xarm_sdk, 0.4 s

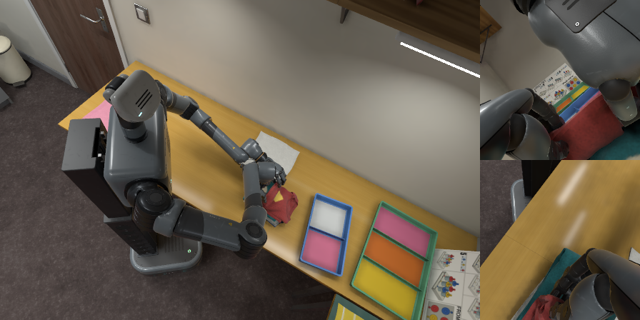R 516 -77 946, 44 -45 -78, -55 55 -63, 3, tips 15 37 123, 24 56 125, 6 57 125, -13 50 120. L 605 1 943, 37 -38 -85, -60 61 -53, 5, tips 16 -41 121, 25 -62 125, 6 -63 126, -13 -53 121. Base. Camera 208 -504 2115, 17 48 -86, 98 -15 11
right.set_servo_cartesian([515.6, -77.0, 946.4, -140.8, -0.2, -135.5])
right.set_gripper_position(30)
right.move_thumb(15.5, 36.7, 123.4)
right.move_index(24.3, 56.3, 124.6)
right.move_middle(5.6, 56.8, 124.9)
right.move_ring(-12.8, 49.7, 120.4)
left.set_servo_cartesian([604.6, 1.0, 943.3, -148.1, 0.1, -135.4])
left.set_gripper_position(41)
left.move_thumb(16.3, -41.4, 120.9)
left.move_index(24.9, -62.4, 125.3)
left.move_middle(5.6, -62.7, 126.3)
left.move_ring(-13.1, -52.7, 121.2)
base.move(0.0, 0.0, 0.0)

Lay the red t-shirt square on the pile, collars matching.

right.set_servo_cartesian([503.4, -67.1, 931.9, -140.2, -0.1, -135.5])
right.set_gripper_position(0)
right.move_thumb(21.9, 74.4, 104.0)
right.move_index(22.5, 34.9, 114.2)
right.move_middle(5.6, 44.4, 119.2)
right.move_ring(-12.2, 46.2, 118.4)
left.set_servo_cartesian([594.6, 11.8, 931.3, -148.1, 0.1, -135.4])
left.set_gripper_position(0)
left.move_thumb(21.8, -69.9, 105.7)
left.move_index(22.9, -37.4, 114.3)
left.move_middle(5.6, -46.8, 118.6)
left.move_ring(-13.2, -52.6, 121.2)
